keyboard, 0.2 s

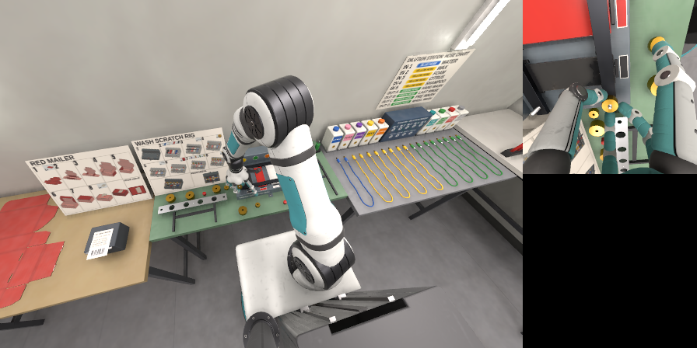R -111 763 466, 0 100 -1, -73 -1 -68, 25, tips 0 -20 145, 93 -30 144, 13 16 145, -12 17 145, -96 -31 143. Base. Head -14 54. Camera 837, 0 81 58, 100 0 0

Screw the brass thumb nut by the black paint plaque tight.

> f1 s1 e19 x2
